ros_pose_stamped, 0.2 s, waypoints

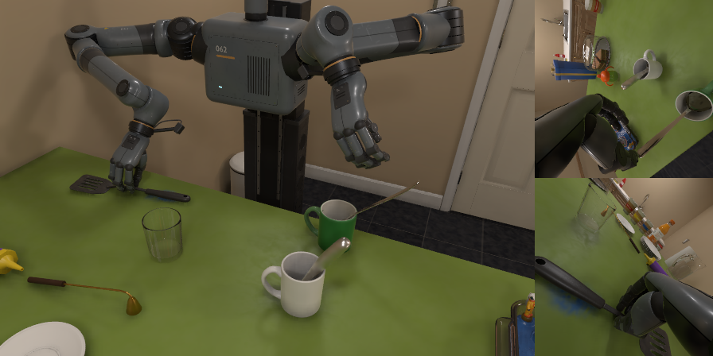R 460 -161 24, 5 -15 -99, 100 7 4, 9, tips 17 35 124, 24 58 125, 6 61 124, -13 57 122. L 459 436 273, -33 60 -73, -93 -9 34, 45, tips 17 -16 123, 26 -77 124, 6 -78 124, -15 -78 121. Camera 1158 544 628, -78 -35 -53, -42 91 2
right_pose: {position: {x: 0.4595, y: -0.1608, z: 0.0240}, orientation: {x: 0.681, y: 0.728, z: -0.039, w: 0.069}}
right_gripper: {position: 0.0085}
right_thumb: {thumb_x: 0.0169, thumb_y: 0.0346, thumb_z: 0.1240}
right_index: {index_x: 0.0245, index_y: 0.0580, index_z: 0.1248}
right_middle: {middle_x: 0.0056, middle_y: 0.0612, middle_z: 0.1243}
right_ring: {ring_x: -0.0134, ring_y: 0.0565, ring_z: 0.1218}
left_pose: {position: {x: 0.4593, y: 0.4362, z: 0.2725}, orientation: {x: -0.649, y: 0.666, z: 0.354, w: 0.099}}
left_gripper: {position: 0.0452}
left_thumb: {thumb_x: 0.0170, thumb_y: -0.0156, thumb_z: 0.1230}
left_index: {index_x: 0.0263, index_y: -0.0769, index_z: 0.1243}
left_middle: {middle_x: 0.0056, middle_y: -0.0777, middle_z: 0.1242}
left_ring: {ring_x: -0.0153, ring_y: -0.0777, ring_z: 0.1208}

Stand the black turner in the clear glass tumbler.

right_pose: {position: {x: 0.4594, y: -0.1609, z: 0.0236}, orientation: {x: 0.681, y: 0.728, z: -0.039, w: 0.068}}
right_gripper: {position: 0.0000}
right_thumb: {thumb_x: 0.0170, thumb_y: 0.0354, thumb_z: 0.1239}
right_index: {index_x: 0.0235, index_y: 0.0526, index_z: 0.1243}
right_middle: {middle_x: 0.0056, middle_y: 0.0571, middle_z: 0.1248}
right_ring: {ring_x: -0.0134, ring_y: 0.0558, ring_z: 0.1205}
left_pose: {position: {x: 0.4594, y: 0.4361, z: 0.2724}, orientation: {x: -0.649, y: 0.666, z: 0.354, w: 0.099}}
left_gripper: {position: 0.0453}
left_thumb: {thumb_x: 0.0171, thumb_y: -0.0155, thumb_z: 0.1230}
left_index: {index_x: 0.0262, index_y: -0.0770, index_z: 0.1243}
left_middle: {middle_x: 0.0056, middle_y: -0.0778, middle_z: 0.1242}
left_ring: {ring_x: -0.0152, ring_y: -0.0778, ring_z: 0.1207}
